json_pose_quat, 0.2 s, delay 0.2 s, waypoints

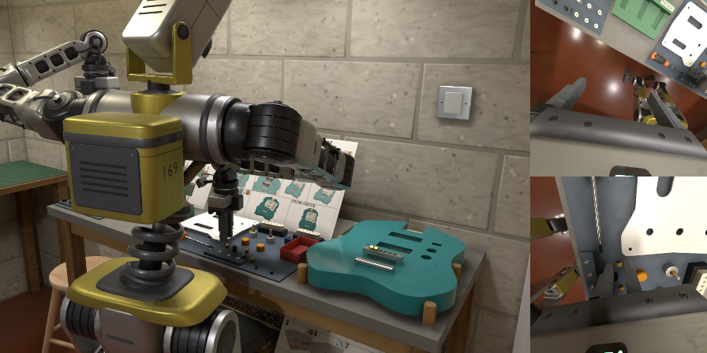R 338 9 37, 0 0 -100, 100 -1 0, 20. L 305 371 322, 0 0 -100, 0 -100 0, 110. Base. Camera -687 -487 503, 90 34 -26, 36 -93 1
{"right": {"position": [0.338, 0.009, 0.037], "rotation": [0.002, 0.712, 0.702, -0.001], "gripper": 0.020}, "left": {"position": [0.305, 0.371, 0.322], "rotation": [0.000, 1.000, 0.000, 0.000], "gripper": 0.110}, "base": [0.000, 0.000, 0.000]}

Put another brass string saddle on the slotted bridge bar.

{"right": {"position": [0.338, 0.009, 0.018], "rotation": [0.002, 0.711, 0.703, 0.000]}, "left": {"position": [0.305, 0.370, 0.322]}}
